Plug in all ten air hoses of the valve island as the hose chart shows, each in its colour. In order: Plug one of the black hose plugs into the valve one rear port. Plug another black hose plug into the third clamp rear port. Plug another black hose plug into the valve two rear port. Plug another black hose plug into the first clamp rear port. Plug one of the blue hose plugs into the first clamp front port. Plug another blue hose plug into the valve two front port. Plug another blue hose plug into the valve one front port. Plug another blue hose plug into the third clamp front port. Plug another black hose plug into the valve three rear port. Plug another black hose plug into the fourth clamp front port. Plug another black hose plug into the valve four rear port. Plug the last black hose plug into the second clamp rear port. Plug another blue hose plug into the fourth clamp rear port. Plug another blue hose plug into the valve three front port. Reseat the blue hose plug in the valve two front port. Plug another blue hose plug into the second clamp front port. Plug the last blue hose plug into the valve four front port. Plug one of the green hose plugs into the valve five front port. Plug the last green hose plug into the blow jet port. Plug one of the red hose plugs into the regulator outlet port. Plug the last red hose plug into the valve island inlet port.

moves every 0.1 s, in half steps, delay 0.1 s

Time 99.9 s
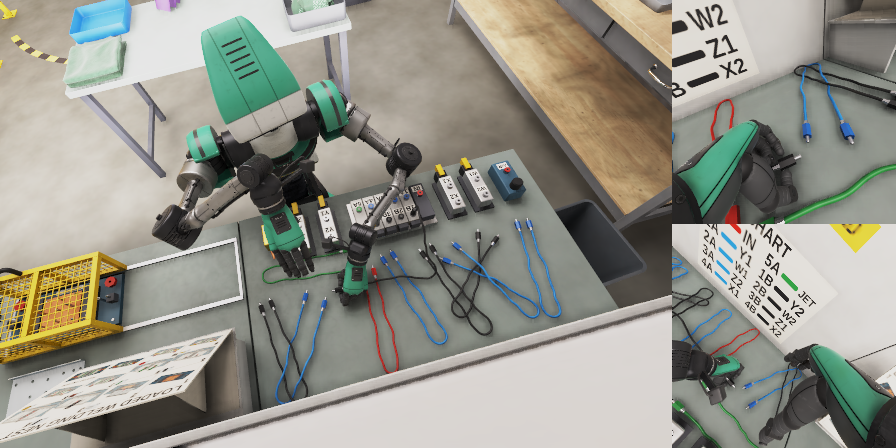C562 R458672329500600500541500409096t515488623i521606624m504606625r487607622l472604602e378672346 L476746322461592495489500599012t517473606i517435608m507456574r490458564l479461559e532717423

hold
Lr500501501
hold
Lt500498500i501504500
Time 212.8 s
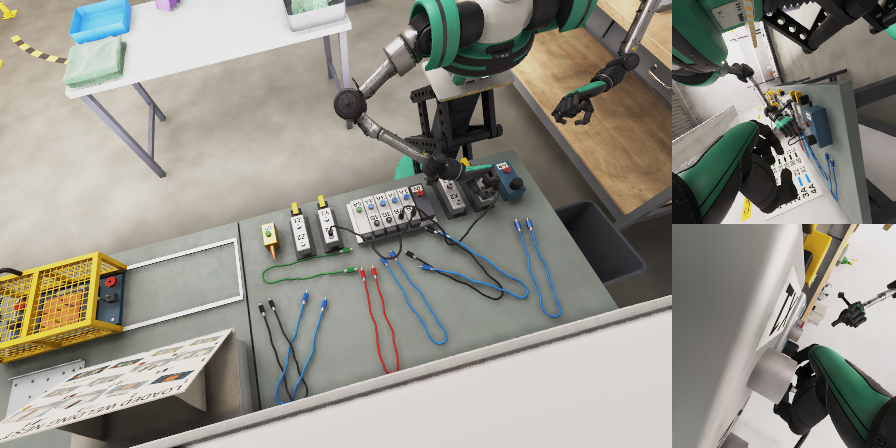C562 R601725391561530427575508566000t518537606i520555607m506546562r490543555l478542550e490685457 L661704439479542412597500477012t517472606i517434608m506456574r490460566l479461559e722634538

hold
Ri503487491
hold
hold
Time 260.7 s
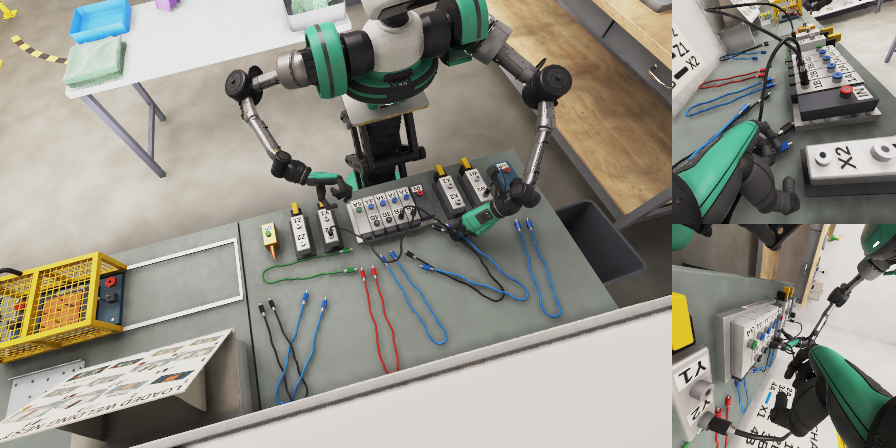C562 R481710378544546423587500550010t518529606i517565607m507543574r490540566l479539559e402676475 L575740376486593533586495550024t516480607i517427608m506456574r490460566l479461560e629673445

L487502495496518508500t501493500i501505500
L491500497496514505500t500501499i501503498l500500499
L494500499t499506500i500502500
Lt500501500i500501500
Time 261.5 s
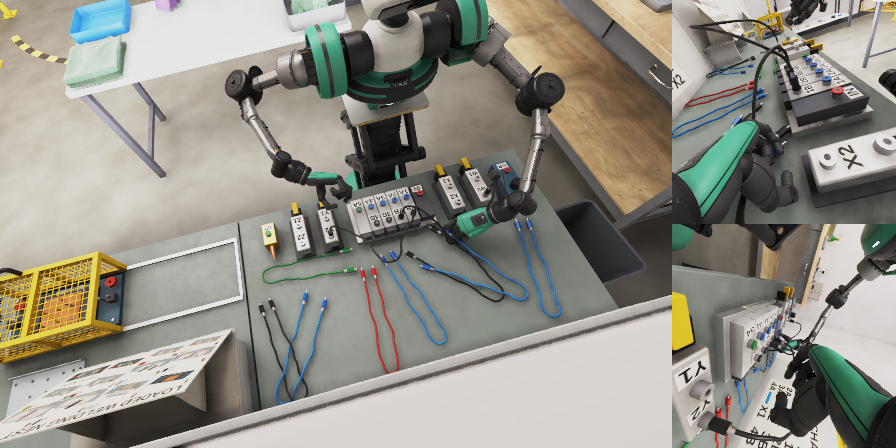C562 R481709378544546423587500550010t518529606i517565607m507543574r490540566l479539559e402676475 L572740375486593533592500540014t517474606i518434608m506456574r490460566l479461559e626675443

Lt500499500i500501500m500500501r500500501l501500500
L500494500500496500500t500502501i500497501m500500501r500500501l500500501
L499484498499488498500t499509502i498490502
L498480497499484498500t498511502i498487501
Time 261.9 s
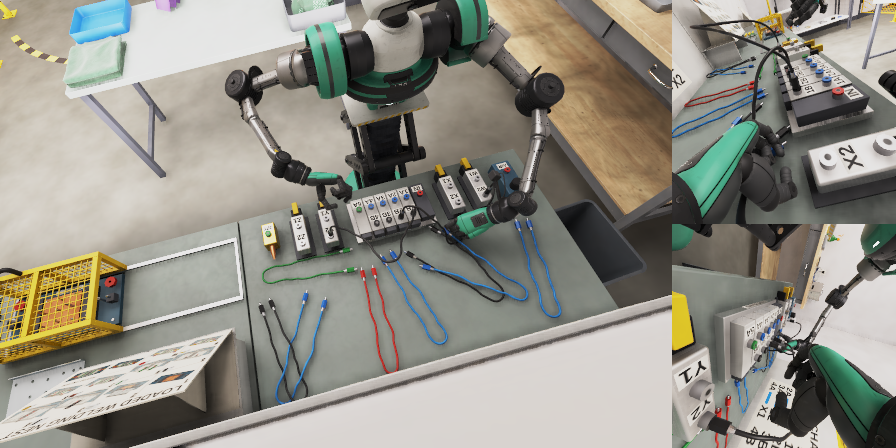C562 R481710378544546423587500550010t518529606i517565607m507543574r490540566l479539559e402676475 L572740375485593533591500542011t517472606i518436607m506456574r490460566l479461559e627674444

L498482497500486500500t498511501i498487500
L498488497
L499492498500496500500
Li500499500
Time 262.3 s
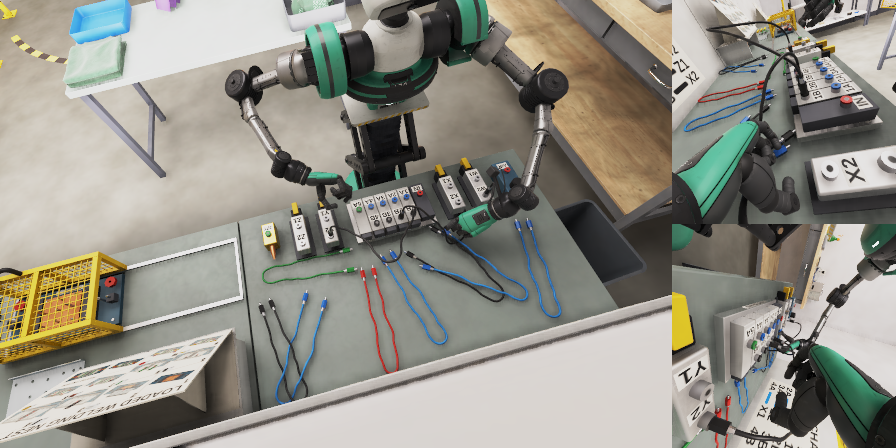C562 R481709378544546423587500550010t518529606i517565607m507543574r490540566l479539559e402676475 L571737374483593531587500549030t515484607i516422608m506456574r490460566l479461560e629673445

Lt500501500
hold
Lt500503503i499497504
L499496498
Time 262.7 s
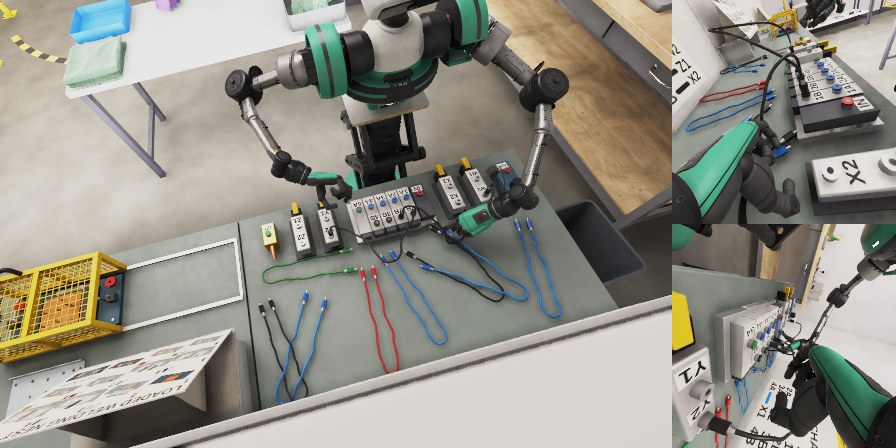C562 R481709378544546423587500550010t518529606i517565607m507543574r490540566l479539559e402676475 L572736374483594531587500549032t515485608i516421608m506456574r490460566l479461560e629673445

L498492497501500502500
L498490497t500501501i500500501
L499492498
hold
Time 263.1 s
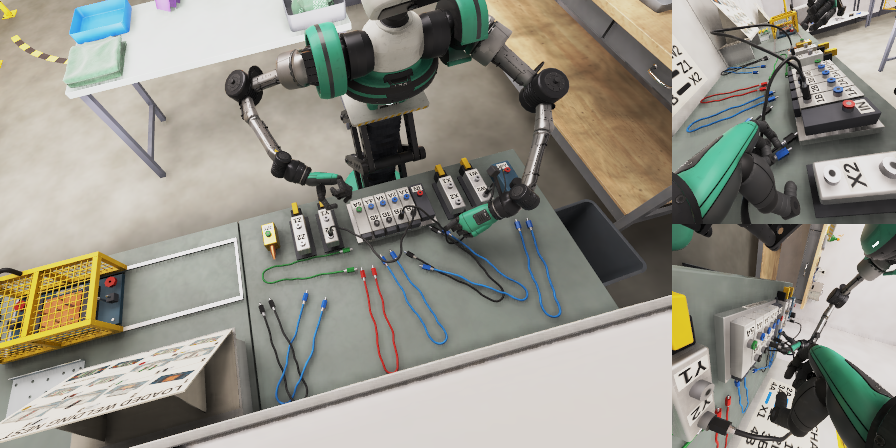C562 R481710378544546423587500550010t518529606i517565607m507543574r490540566l479539559e402676475 L571735374482593531587500549035t515487610i515419612m506456574r490460566l479461560e629673445

L500498500
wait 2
L499500498t500503505i500497505
L496502498
L495502496
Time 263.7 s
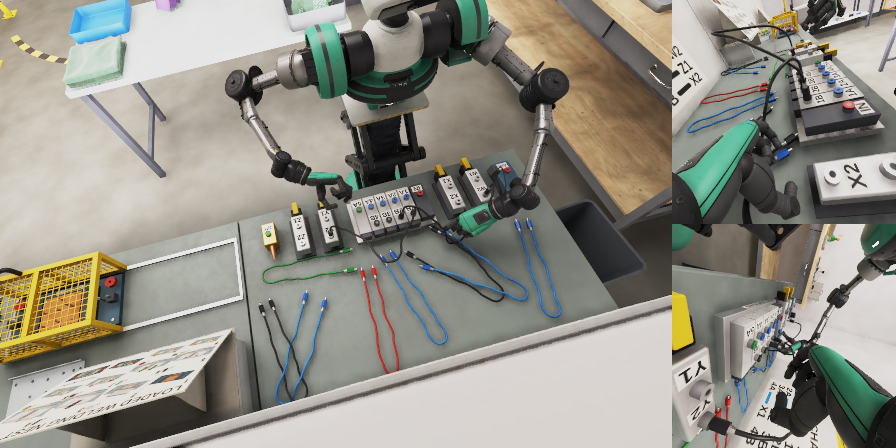C562 R481709378544546423587500550010t518529606i517565607m507543574r490540566l479539559e402676475 L571735373482593531587500549038t516489613i515417615m506456574r490460566l479461560e628673444

hold
hold
L500500500
hold
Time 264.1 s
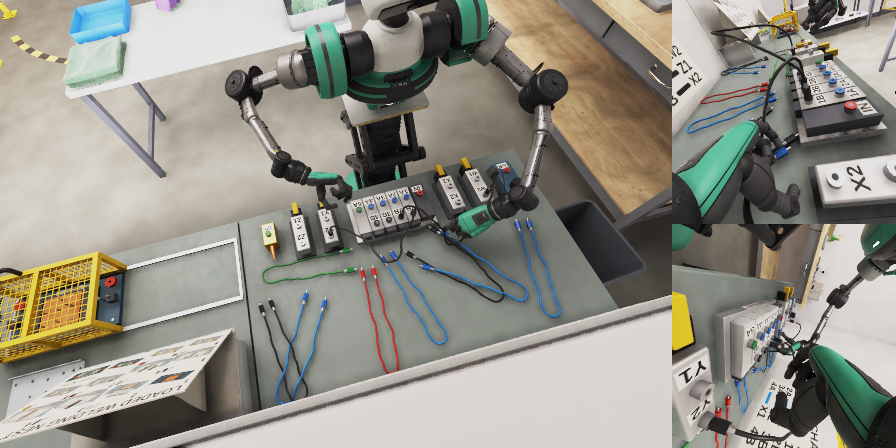C562 R481709378544546423587500550010t518529606i517565607m507543574r490540566l479539559e402676475 L570735373482593531587500549039t516490616i515416617m506456574r490460566l479461560e628673444

hold
L499504491t499503504i500497504
L497508482
L497516482t499503504
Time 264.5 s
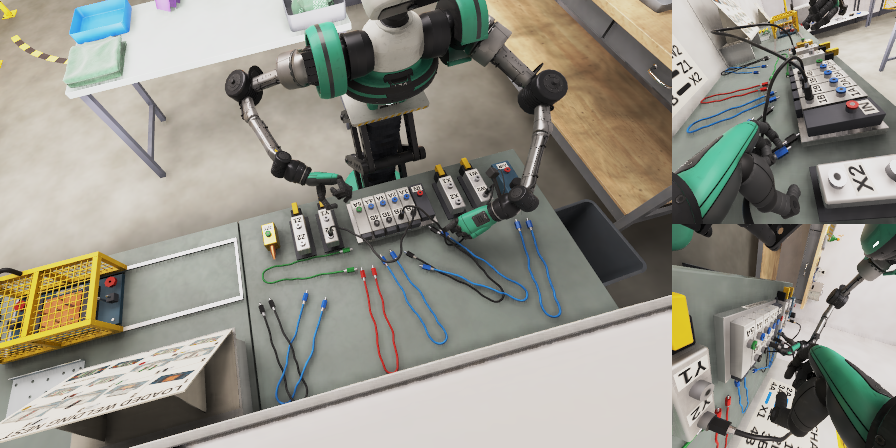C562 R481709378544546423587500550010t518529606i517565607m507543574r490540566l479539559e402676475 L570736371482593531587500549043t515493619i515413620m506456574r490460566l479461560e627673443

L498522490t500501502i500500501
L499516496
L500506500
hold
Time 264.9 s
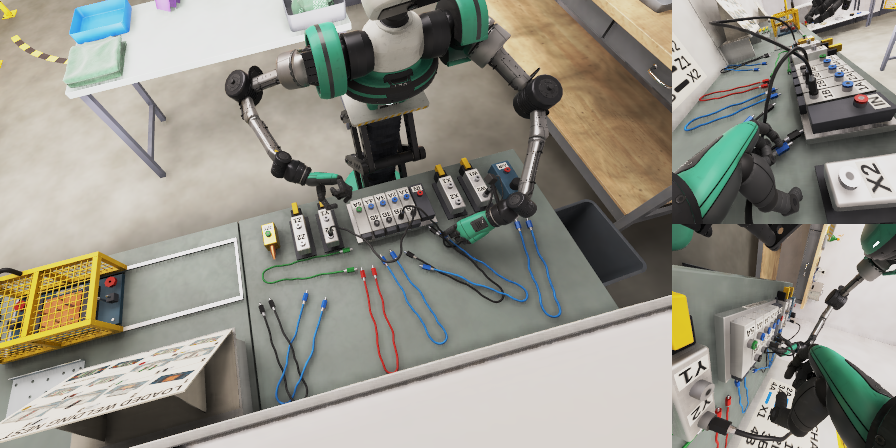C562 R481709378544546423587500550010t518529606i517565607m507543574r490540566l479539559e402676475 L570739370482593531587500549044t515494621i515413621m506456574r490460566l479461560e625675441

hold
L500500500t500500499
L499502498t500499499
L501504497
L502506499
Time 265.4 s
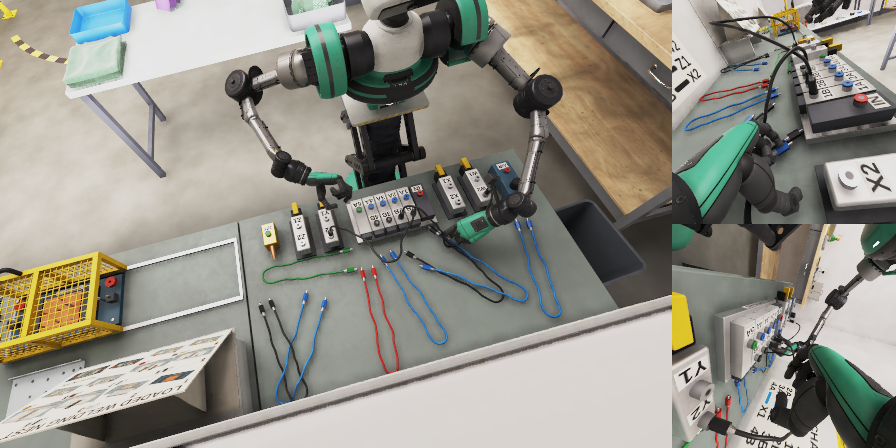C562 R481709378544546423587500550010t518529606i517565607m507543574r490540566l479539559e402676475 L570739370482593531587500549044t515493620i515413621m506456574r490460566l479461560e624675441

L503508501502502499500
L505510504e501496497
L506512505t500499499
L500500500500500500500t499499499
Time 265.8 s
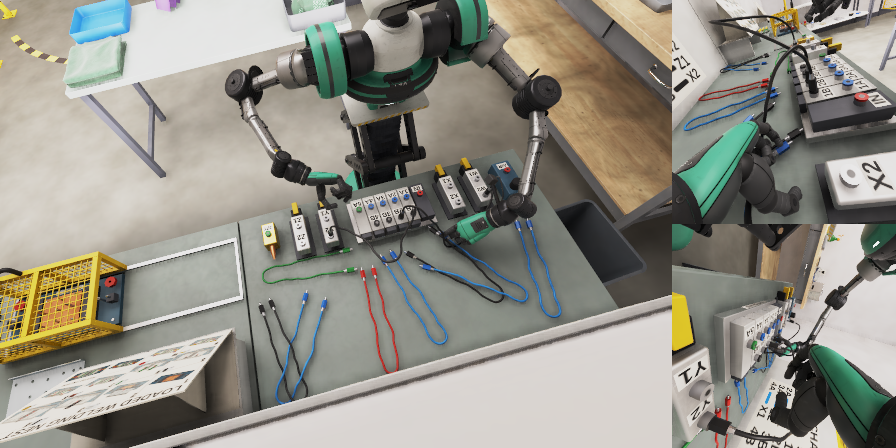C562 R481709378544546423587500550010t518529606i517565607m507543574r490540566l479539559e402676475 L570740370482593531587501549044t515493620i515412620m506456574r490460566l479461560e625675441

Lt499499499
L499500498
Lt500499500i500501501
Lt500499500
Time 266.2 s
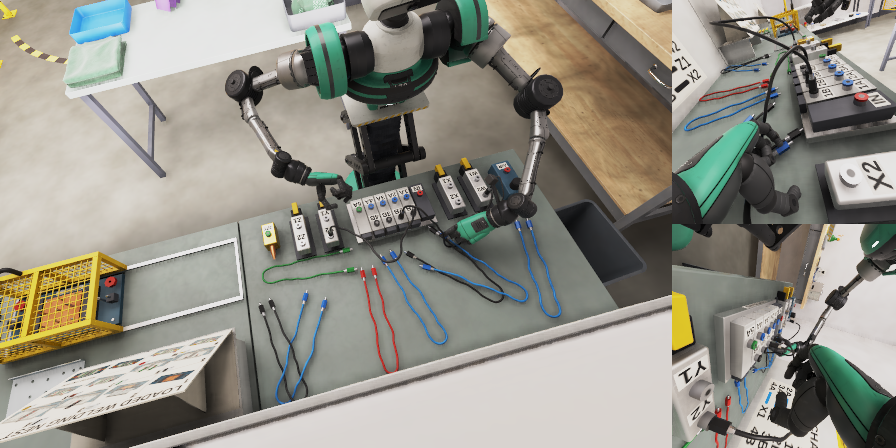C562 R481709378544546423587500550010t518529606i517565607m507543574r490540566l479539559e402676475 L570740370482593531587501549042t515491619i515413621m506456574r490460566l479461560e625675441

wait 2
L499502498
L498500497
L495500496502500499500i499500500
L494502495
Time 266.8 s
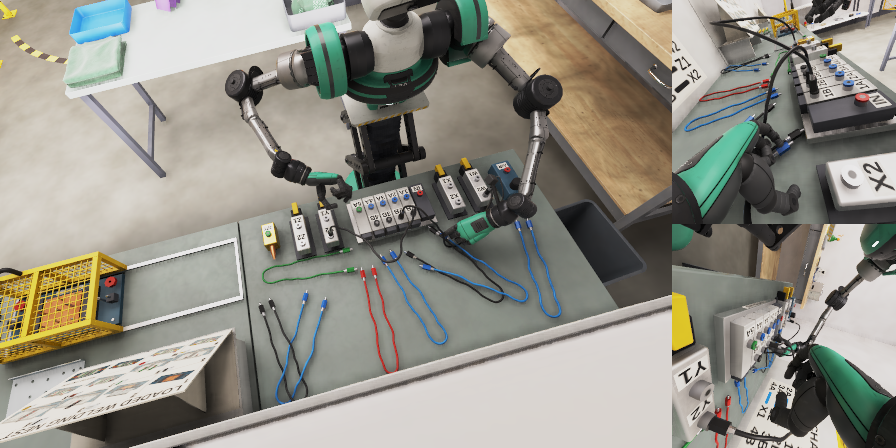C562 R481709378544546423587500550010t518529606i517565607m507543574r490540566l479539559e402676475 L570739369482593531587501549041t515491618i515413622m506456574r490460566l479461560e624675440

L491504494
L494508495t499499500
L499510498
L504508502
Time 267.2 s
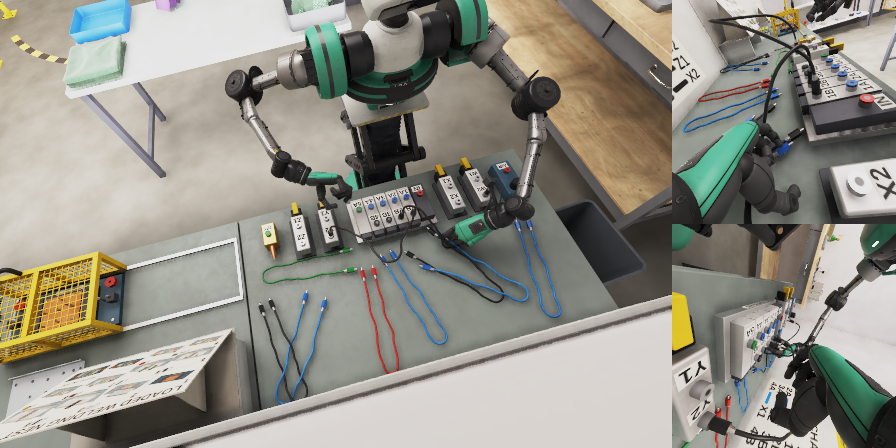C562 R481709378544546423587500550010t518529606i517565607m507543574r490540566l479539559e402676475 L568740368482593531587501549041t514490619i515412621m506456574r490460566l479461560e623675439

L507508507t498500499
L508508509i500502500
L511510509
L510506508
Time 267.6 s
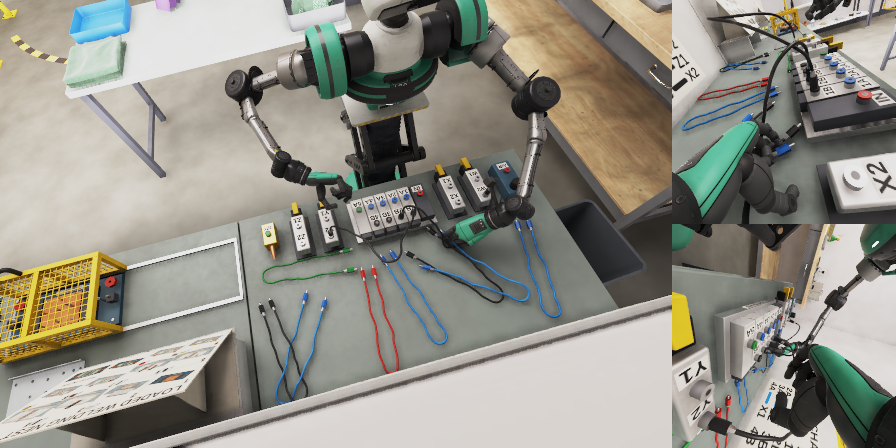C562 R481709378544546423587500550010t518529606i517565607m507543574r490540566l479539559e402676475 L570742370482593531587501549041t513490618i515412621m506456574r490460566l479461560e624676441

L508504509
L508502509
L508502509t501499500i501501499
L510502508t501500500
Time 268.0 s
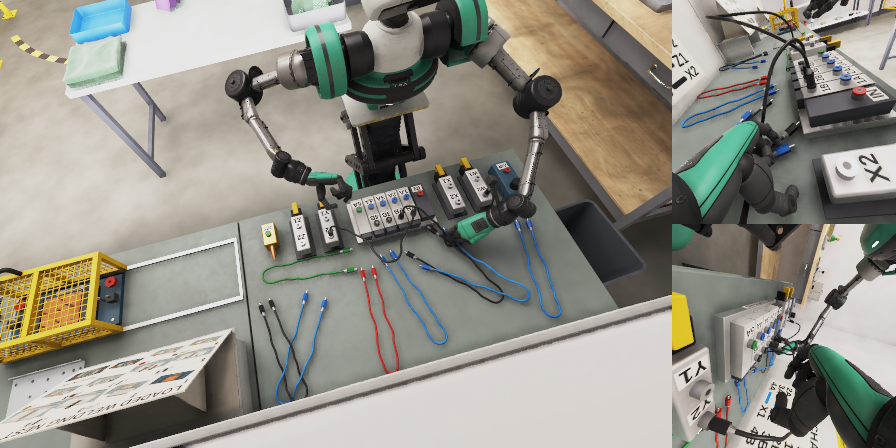C562 R481709378544546423587500550010t518529606i517565607m507543574r490540566l479539559e402676475 L572742371482593532587500549041t513490618i515413621m506456574r490460566l479461560e625676442

L511502505
L511500505i500501500
L511498505i500501501
L511498505t501502502
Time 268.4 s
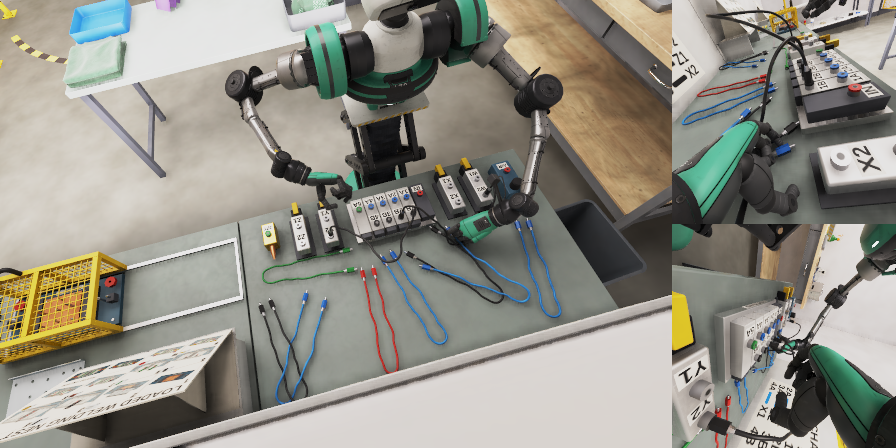C562 R481709378544546423587500550010t518529606i517565607m507543574r490540566l479539559e402676475 L574742372482593532587500549040t514490618i515413620m506456574r490460566l479461560e626676443

L512498504t502503502
L511500505t501503502i499500500
L511500505i500499500
L511500505
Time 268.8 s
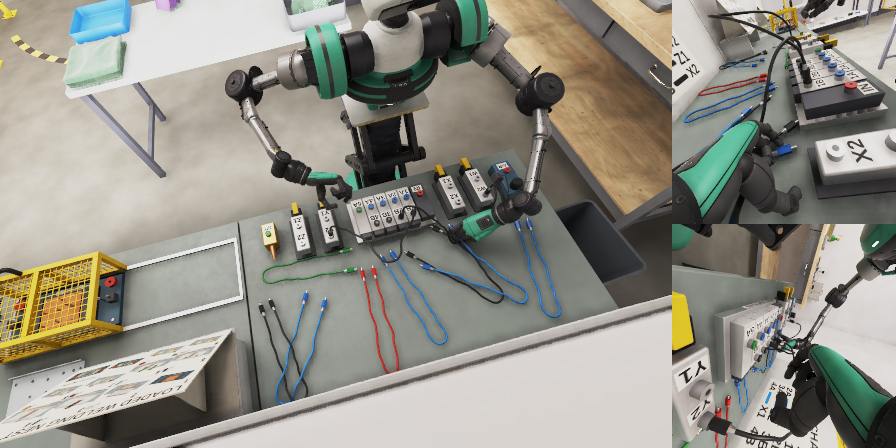C562 R481709378544546423587500550010t518529606i517565607m507543574r490540566l479539559e402676475 L576742373482593532587500549043t515493620i515414621m506456574r490460566l479461560e627676444

L512500504t500501500i500499500
L512500504
L512500504
L509500503
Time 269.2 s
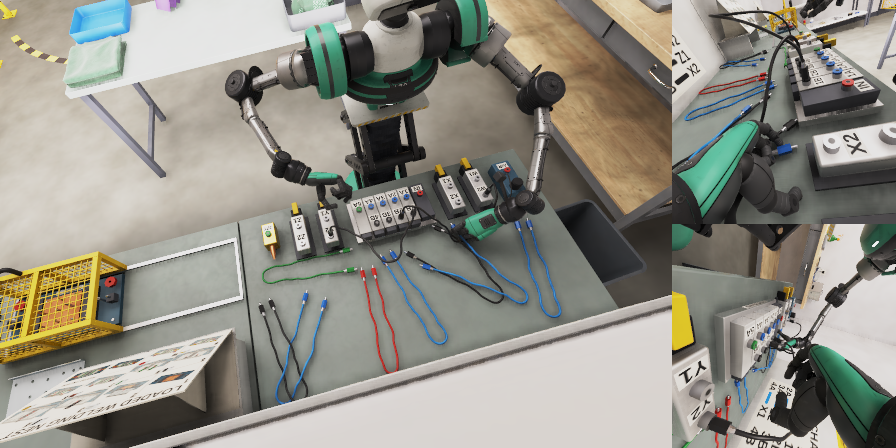C562 R481709378544546423587500550010t518529606i517565607m507543574r490540566l479539559e402676475 L578742374482593532587500549044t515493620i515412621m506456574r490460566l479461560e628676445

L507500503
L506500501
hold
hold
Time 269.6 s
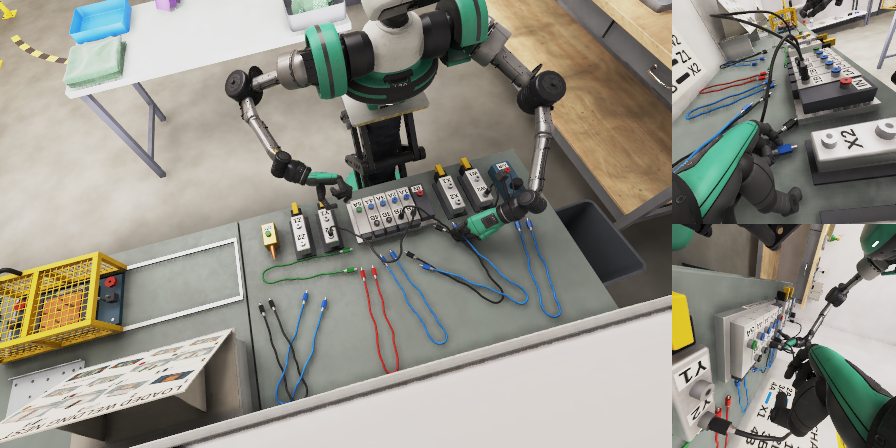C562 R481709378544546423587500550010t518529606i517565607m507543574r490540566l479539559e402676475 L579742374482593532587500549044t515493620i515412621m506456574r490460566l479461560e629676446

Li500501500r500500499
Li500501499
L501500502t500497497i500503497
L503504505499500498500t500495499i500505500m500500499l500500499
L502504506t501489499i501511500m500500497r500500497l501500497
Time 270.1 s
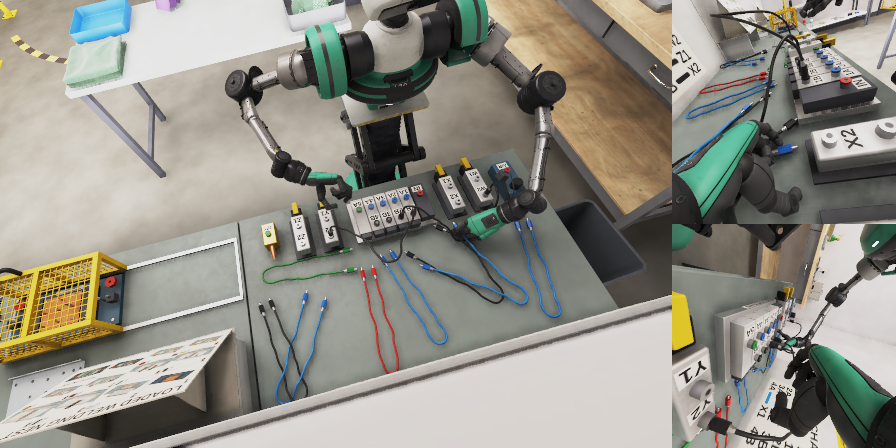C562 R481710378544546423587500550010t518529606i517565607m507543574r490540566l479539559e402676475 L579742374482593532587500549042t515492618i515415619m506456574r490460566l479461560e629675446

Lt501486498i501514498
L501502502t501491498i501509498m500500497r500500497
Lt500495498i500505498m500500497r500500497l501500497
Li500500499m500500497r500500497
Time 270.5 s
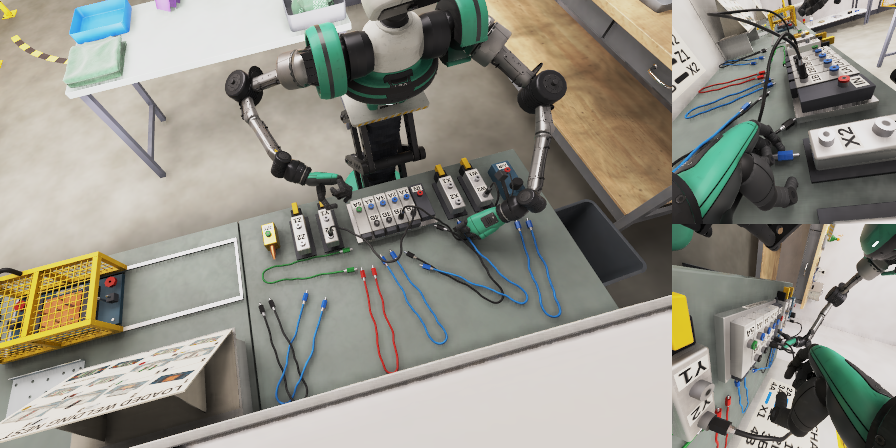C562 R481710378544546423587500550010t518529606i517565607m507543574r490540566l479539559e402676475 L580743375483593531587500549023t516479617i516427618m506456571r490460563l479461557e629676446

Lt500502500i500498500m500500497r500500497
Lt499512500i499489500m500501500r500500499
Lt498506493i499494491m500500506r500500506l500500504
Lt499505497i499496495m500500506r499500507l500499505
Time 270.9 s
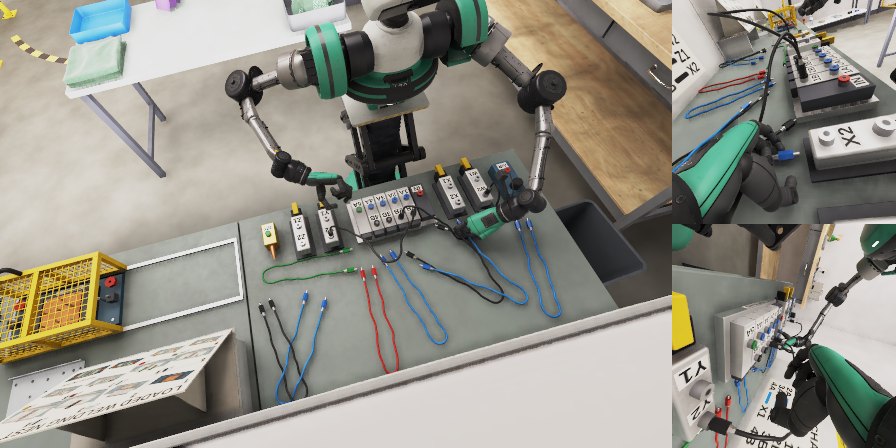C562 R481709378544546423587500550010t518529606i517565607m507543574r490540566l479539559e402676475 L580743375483593531587500549031t515485616i516421618m506457568r490460561l479461555e629676446

L501504502500498500500t498499495i500500494r499499506l500499505
L502508503t500502499i500498500r499499504l500500503
Ll500501500
Lt501502500i500499501r500500501
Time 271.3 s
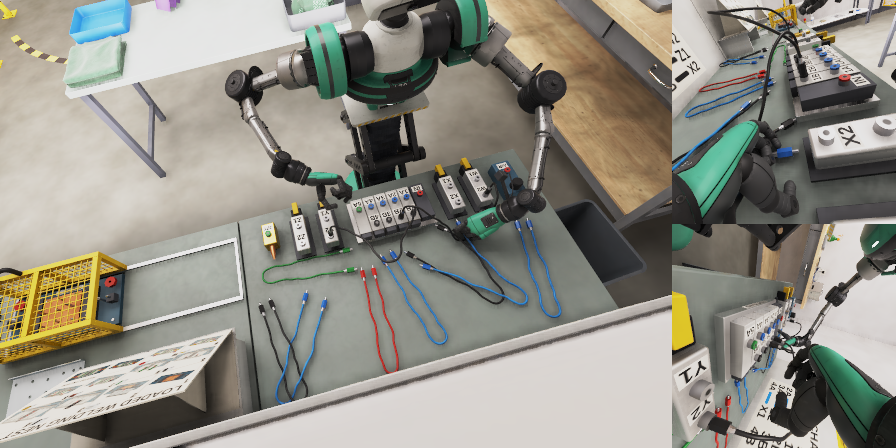C562 R481709378544546423587500550010t518529606i517565607m507543574r490540566l479539559e402676475 L580744375483593531587500549034t514486611i515420611m506456574r490459568l479461561e629676447

hold
hold
hold
Lr501500499
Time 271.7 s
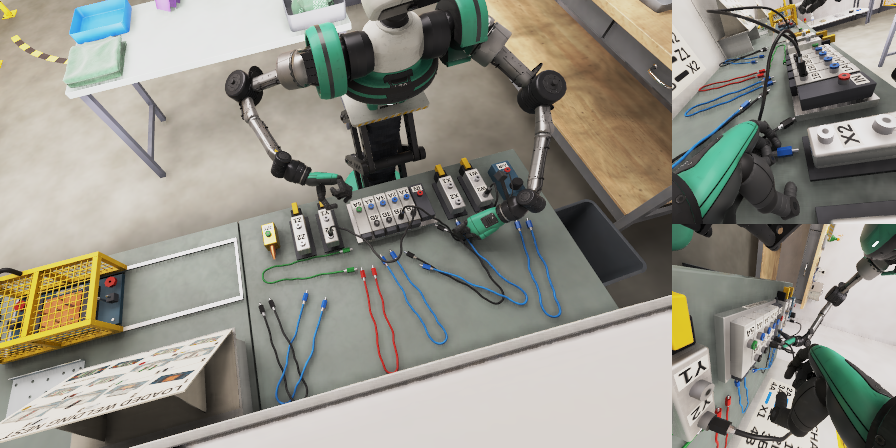C562 R481709378544546423587500550010t518529606i517565607m507543574r490540566l479539559e402676475 L580744375483593531587500549035t515488611i515419612m506456574r490459569l479461560e629676447

L500502500t501497497i500502497r501500498
L502504499499500503500t500496499i500504499r500500497l500500499
L502506499t501497496i501502496r500501498l500499500
L503504501t500497500i500503500
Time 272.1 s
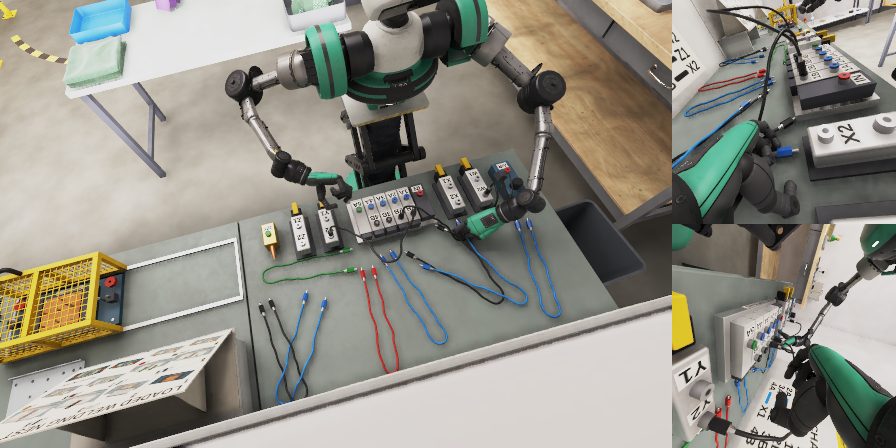C562 R481709378544546423587500550010t518529606i517565607m507543574r490540566l479539559e402676475 L580745375482593531587500549031t515485610i515421610m506456574r490459567l479461559e629677447

L502502499t500494500i501507499m500500497r500500497l500499498
Lt500501499i500500499m500500501r499500500l500501500
Li500498498m500500501r500500501l500501501
Ll500500501
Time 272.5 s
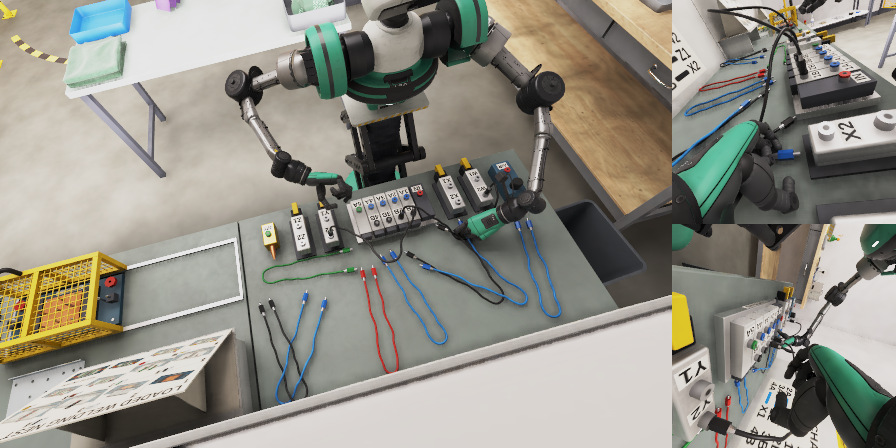C562 R481709378544546423587500550010t518529606i517565607m507543574r490540566l479539559e402676475 L580745375482593531587501549027t516482608i516425608m506456573r490460565l478461559e629677447

Ll501500501
hold
hold
L496500501500510500500t500497499i500503500
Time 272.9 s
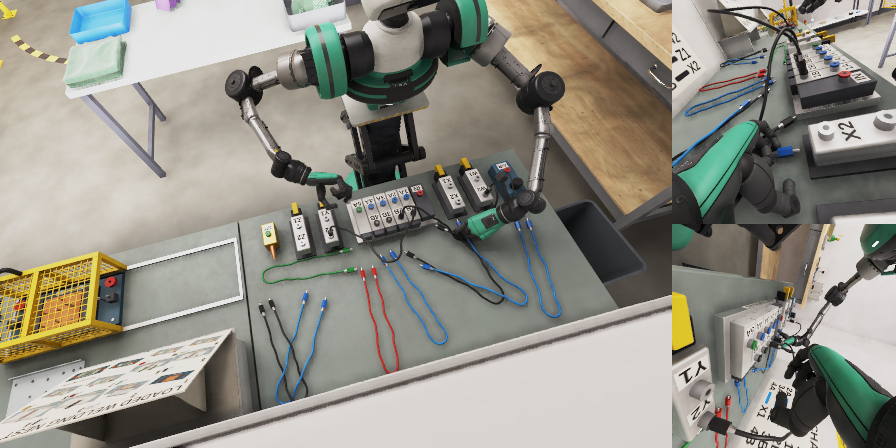C562 R481709378544546423587500550010t518529606i517565607m507543574r490540566l479539559e402676475 L580745375482593531587501549031t516485607i516422607m506456574r490460567l479461560e629677447

L491500501502520499500t501495499i501505500r500500499
L487502502502526499500
L490502502502526499500t501495500i501505500
L491502504500522500500i500505500
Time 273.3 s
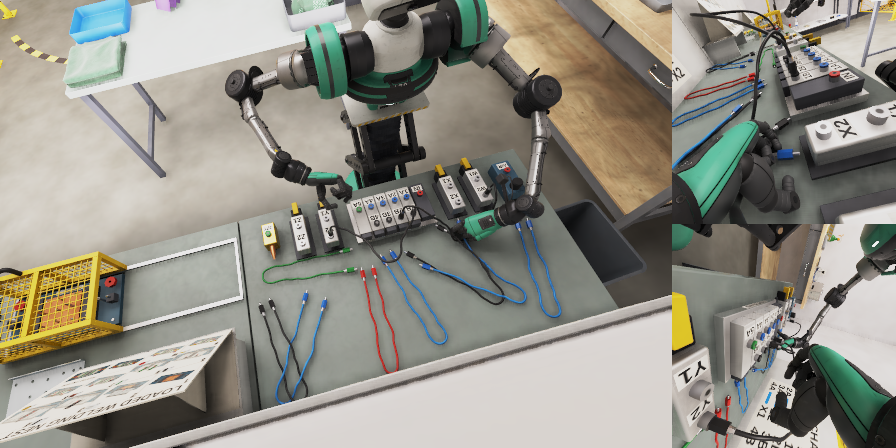C562 R481710378544546423587500550010t518529606i517565607m507543574r490540566l479539559e402676475 L578745375487593534594500535024t517480606i517427608m506456574r490460566l479461560e625677442

L492500503500516500500i500501500
Li500499500
Lt500499500
Lt500501500i500502500
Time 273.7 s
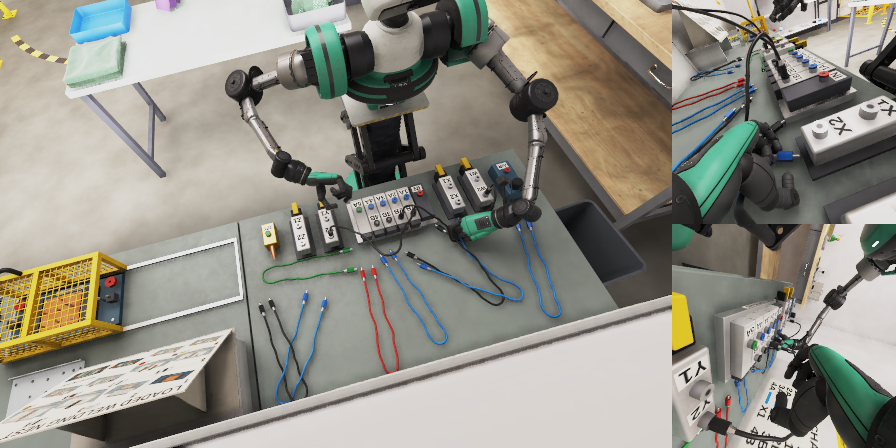C562 R481709378544546423587500550010t518529606i517565607m507543574r490540566l479539559e402676475 L578745376490593534596500529021t517477607i517427608m506456574r490460566l479461560e623677441

Lt500497499i501506499m500500498r500500499l500500498
Lt500493498i501510497m500500497r500500497l500500497
Lt501490497i502511496m500500497
Lt500501501i499498501m500500502r500500502l500500501
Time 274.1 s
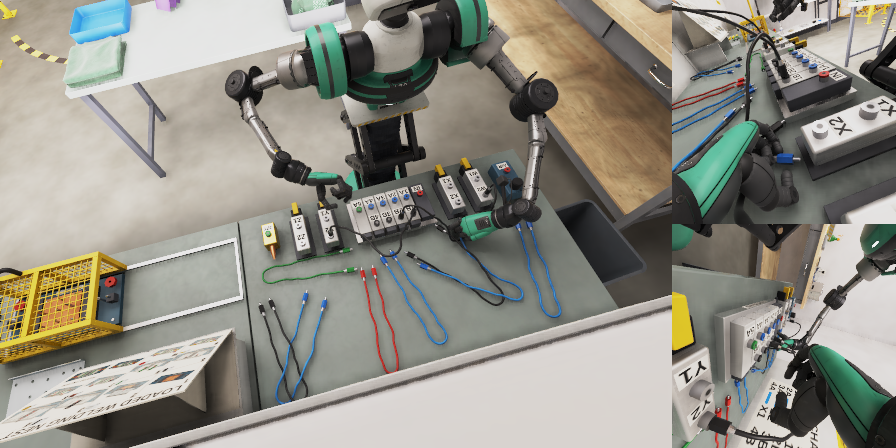C562 R481709378544546423587500550010t518529606i517565607m507543574r490540566l479539559e402676475 L577745376490593534596500529010t517471605i518436605m506456572r490460563l479461558e623677441

Li499494503m500500502r500500503
Lt499507502i498491503
Lm500500501r499499502l500500502
hold
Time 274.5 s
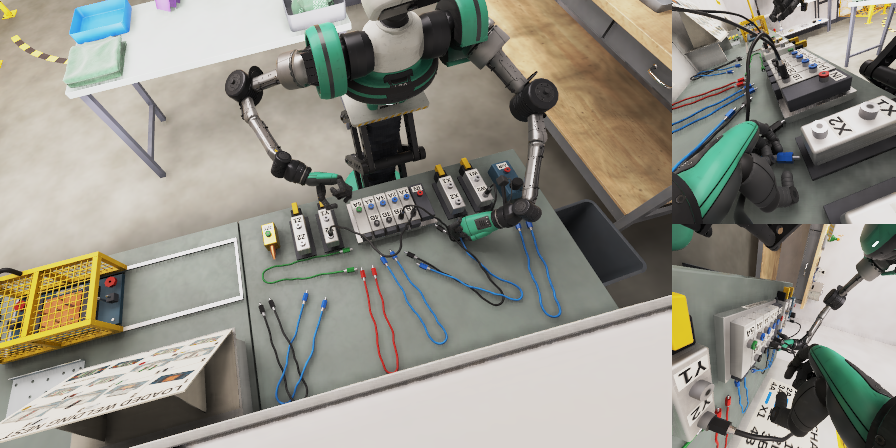C562 R481709378544546423587500550010t518529606i517565607m507543574r490540566l479539559e402676475 L578745376490593534596500529019t517476607i517429608m506456574r490460566l479461559e623677441

Lt500501500i500501500
hold
hold
Li500502500
